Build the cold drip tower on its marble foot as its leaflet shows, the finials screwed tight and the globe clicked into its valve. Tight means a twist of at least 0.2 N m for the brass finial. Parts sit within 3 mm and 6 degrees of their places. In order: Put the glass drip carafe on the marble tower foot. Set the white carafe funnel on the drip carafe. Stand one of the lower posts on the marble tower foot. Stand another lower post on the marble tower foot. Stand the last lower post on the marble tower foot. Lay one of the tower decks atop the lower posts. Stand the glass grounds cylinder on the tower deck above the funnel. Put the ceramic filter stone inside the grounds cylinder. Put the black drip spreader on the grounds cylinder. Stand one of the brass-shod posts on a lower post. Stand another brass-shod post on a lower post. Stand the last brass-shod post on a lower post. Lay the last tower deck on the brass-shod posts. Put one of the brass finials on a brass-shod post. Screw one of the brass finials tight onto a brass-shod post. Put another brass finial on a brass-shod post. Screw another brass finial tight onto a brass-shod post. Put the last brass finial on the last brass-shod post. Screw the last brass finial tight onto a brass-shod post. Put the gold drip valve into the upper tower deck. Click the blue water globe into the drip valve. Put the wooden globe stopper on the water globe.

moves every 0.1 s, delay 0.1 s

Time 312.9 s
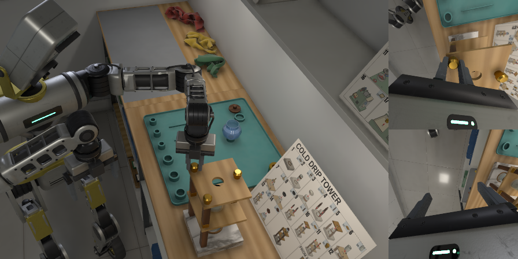C544 R439711417500600500578500563110e377681389 L505730451500600500596500473025e500697520

L500505501501552500500e500501500
L500505501501553500500e500501500
L501505501501553500500
L501505500501553500500
L500505500501553500500
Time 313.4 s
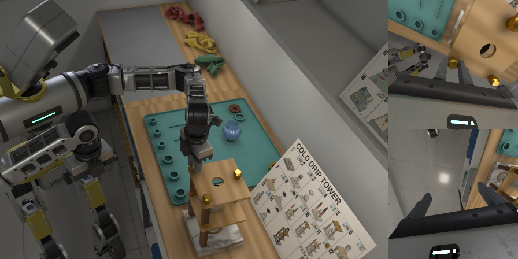C544 R439711417500600500578500563110e377681389 L506730451500600501524501403026e500697519

L500504500500549500500
L500504500500543500500
L500503500500540500500
L500503500501539500500e500498500
L500502500501539500500
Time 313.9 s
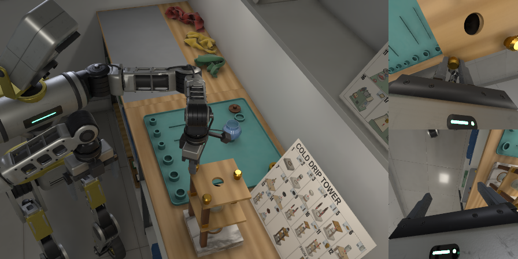C544 R439711417500600500578500563110e377680389 L506730451501600501457501410026e500697519

L500502499500540500500
L500502499500539500500
L500502500500538500500
L499501500500528500500
L500501500500513500500
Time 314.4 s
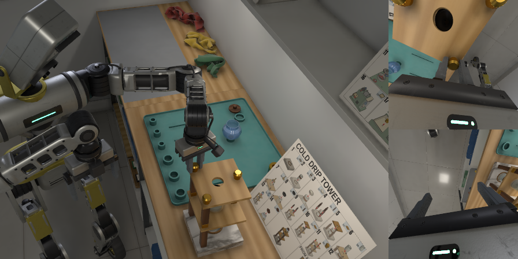C544 R439711417500600500578500563110e377680389 L506731451501600500411501455025e500698520

hold
hold
L500501499500501500515
L500501500500501500511
hold
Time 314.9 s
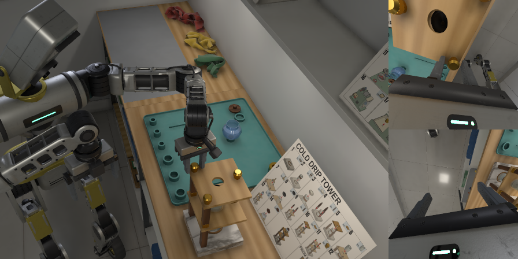C544 R439711417500600500578500563110e377680389 L506731451501600500410501457036e500698520

L500500500
hold
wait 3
L500499500500489500503
L500499500500478500500
L500499500500474500495
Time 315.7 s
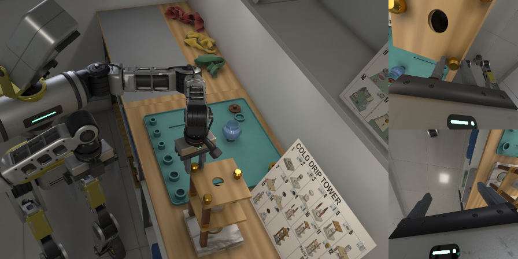C544 R439711417500600500578500563110e377680389 L506731451501600500415501447039e500698519

L500499500500474500500e500497499
L500498500500474500500
L500498500500475500500
L500499500500475500500
L500499500500476500500e499495502
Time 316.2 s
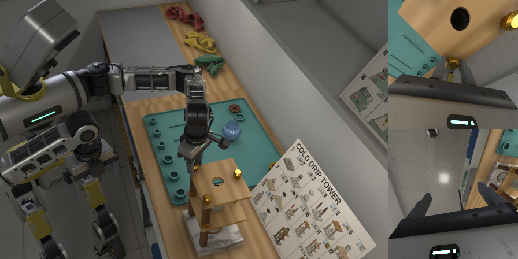C544 R439711417500600500578500563110e377680389 L506730451501600501454501411034e500697519

L500499500500485500500
hold
hold
hold
L500501500500500500466
